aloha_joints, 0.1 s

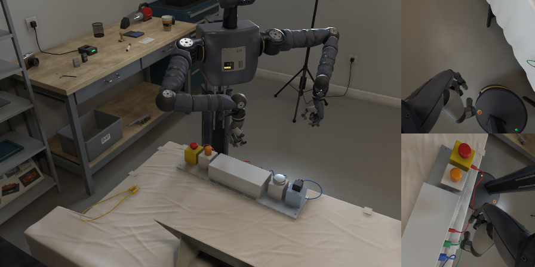R joints 70 32 -94 117 -112 83 64, 419 -65 129, 56 27 -78, -73 -28 -62, 11, tips 17 29 106, 17 66 108, 6 44 74, -10 40 66, -21 39 60. L joints 63 93 -95 128 72 -60 95, 304 342 124, -30 -55 -78, -48 -62 62, 11, tips 17 -29 106, 17 -66 108, 6 -43 74, -10 -40 66, -22 -39 60. Torso joints 720. Base. Camera 1637 -622 1081, -80 24 -55, 29 96 0
[1.108, 1.619, -1.655, 2.234, 1.250, -1.053, 1.651, 0.11, 0.017, -0.029, 0.106, 0.017, -0.066, 0.108, 0.006, -0.043, 0.074, -0.010, -0.040, 0.066, -0.022, -0.039, 0.060, 1.224, 0.551, -1.634, 2.038, -1.950, 1.443, 1.123, 0.11, 0.017, 0.029, 0.106, 0.017, 0.066, 0.108, 0.006, 0.044, 0.074, -0.010, 0.040, 0.066, -0.021, 0.039, 0.060, 0.720, 0.000, 0.000, 0.000]

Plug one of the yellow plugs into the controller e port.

[1.108, 1.619, -1.655, 2.233, 1.250, -1.053, 1.650, 0.12, 0.017, -0.029, 0.106, 0.017, -0.066, 0.108, 0.006, -0.043, 0.074, -0.010, -0.040, 0.066, -0.021, -0.039, 0.059, 1.223, 0.668, -1.569, 2.077, -1.854, 1.434, 1.172, 0.11, 0.017, 0.029, 0.106, 0.017, 0.066, 0.108, 0.006, 0.044, 0.074, -0.010, 0.040, 0.066, -0.021, 0.039, 0.059, 0.720, 0.000, 0.000, 0.000]
